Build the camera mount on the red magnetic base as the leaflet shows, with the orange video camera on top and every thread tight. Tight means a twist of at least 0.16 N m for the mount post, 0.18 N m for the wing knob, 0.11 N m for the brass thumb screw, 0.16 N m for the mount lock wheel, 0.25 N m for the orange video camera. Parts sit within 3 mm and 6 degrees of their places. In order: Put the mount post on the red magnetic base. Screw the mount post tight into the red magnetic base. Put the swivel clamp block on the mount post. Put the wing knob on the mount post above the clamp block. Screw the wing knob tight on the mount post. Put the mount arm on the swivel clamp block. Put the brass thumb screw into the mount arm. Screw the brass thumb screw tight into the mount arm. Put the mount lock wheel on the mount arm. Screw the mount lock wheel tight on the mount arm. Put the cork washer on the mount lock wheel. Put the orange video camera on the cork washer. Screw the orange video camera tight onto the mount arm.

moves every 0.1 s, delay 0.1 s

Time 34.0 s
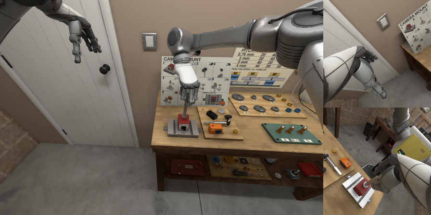C540 R529574352499600500535500406022t515532634i526570635m507570635r489543572e580510320 L437532367500600499493499400104t509510633i525388635m507387635r489387631e375538309

R501498498501440498500
R501498498501441499500e487476488
R501499499500441499500
R501499498500440499500
R501498498501440500500e518482485
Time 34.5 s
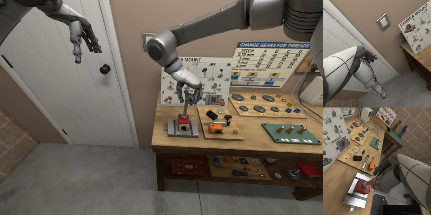C540 R529575353500600499599500488022t515532634i526570635m507570635r489543572e570495314 L437532367500600499493499400104t509510633i525388635m507387635r489387631e376538309

R501498498501440500500
R500498497501440500500e539495486
R501499498500441500500
R501499498500441500500
R501499498501440501500
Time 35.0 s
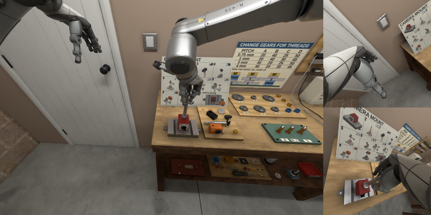C540 R529574353500600499556501583022t515532634i526570635m507570635r489543572e587489306 L437532367501600499493499400104t509510633i525388635m507387635r489387631e376538309

R501499497501441501500e559520481
R502499497500442501500
R502499498500446501500t500502500i500497500m500498500
R502499499501455502500t501505500i500495500m500495500e536531491
R501499500501467502500i500495500
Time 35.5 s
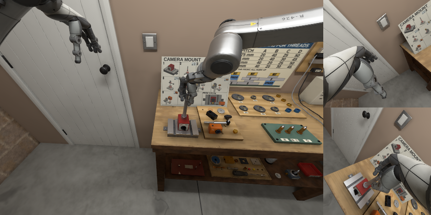C540 R529574353502600500457501591020t516533634i526568635m507569635r489543572e615500297 L437532367500600499493499400104t509510633i525388635m507387635r489387631e375538309

R501499500500483502500t501504500i500495500m500495500
R500500499t500499500i500496500m500495500
R500500498500499501500t500505498i499498499m500498499r500500499
Rt501516495i498494497m500495497r500500497
Rt503525490i498490495m500491494
